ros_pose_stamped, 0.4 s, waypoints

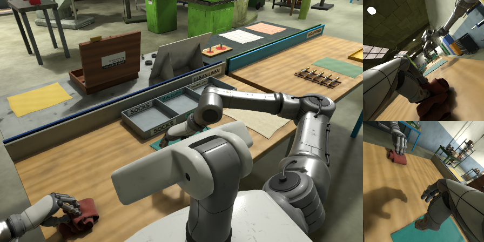R 512 -150 113, 0 0 -100, 61 79 0, 59, tips 12 13 134, 25 88 136, 7 88 135, -12 89 131. L 480 225 48, 22 -62 -75, -25 71 -66, 6, tips 16 -33 135, 27 -54 136, 7 -56 137, -12 -53 132. Base. Camera -125 123 755, 74 -34 -58, -43 -90 -1
right_pose: {position: {x: 0.5122, y: -0.1501, z: 0.1131}, orientation: {x: -0.324, y: -0.946, z: 0.000, w: 0.001}}
right_gripper: {position: 0.0595}
right_thumb: {thumb_x: 0.0123, thumb_y: 0.0127, thumb_z: 0.1345}
right_index: {index_x: 0.0249, index_y: 0.0883, index_z: 0.1356}
right_middle: {middle_x: 0.0065, middle_y: 0.0884, middle_z: 0.1355}
right_ring: {ring_x: -0.0115, ring_y: 0.0889, ring_z: 0.1315}
left_pose: {position: {x: 0.4798, y: 0.2249, z: 0.0481}, orientation: {x: -0.158, y: 0.923, z: -0.346, w: 0.060}}
left_gripper: {position: 0.0058}
left_thumb: {thumb_x: 0.0156, thumb_y: -0.0333, thumb_z: 0.1353}
left_index: {index_x: 0.0265, index_y: -0.0542, index_z: 0.1357}
left_middle: {middle_x: 0.0073, middle_y: -0.0564, middle_z: 0.1370}
left_ring: {ring_x: -0.0115, ring_y: -0.0527, ring_z: 0.1319}
base: {forward: 0.0000, left: 0.0000, turn_left: 0.000}

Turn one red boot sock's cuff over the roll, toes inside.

right_pose: {position: {x: 0.5121, y: -0.1500, z: 0.1131}, orientation: {x: -0.324, y: -0.946, z: 0.002, w: 0.000}}
right_gripper: {position: 0.0594}
right_thumb: {thumb_x: 0.0121, thumb_y: 0.0126, thumb_z: 0.1344}
right_index: {index_x: 0.0249, index_y: 0.0885, index_z: 0.1356}
right_middle: {middle_x: 0.0065, middle_y: 0.0889, middle_z: 0.1355}
right_ring: {ring_x: -0.0115, ring_y: 0.0891, ring_z: 0.1315}
left_pose: {position: {x: 0.4770, y: 0.2362, z: 0.0433}, orientation: {x: -0.158, y: 0.923, z: -0.347, w: 0.059}}
left_gripper: {position: 0.0005}
left_thumb: {thumb_x: 0.0173, thumb_y: -0.0495, thumb_z: 0.1308}
left_index: {index_x: 0.0234, index_y: -0.0459, index_z: 0.1320}
left_middle: {middle_x: 0.0065, middle_y: -0.0498, middle_z: 0.1340}
left_ring: {ring_x: -0.0114, ring_y: -0.0517, ring_z: 0.1315}
base: {forward: 0.0000, left: 0.0005, turn_left: 0.000}
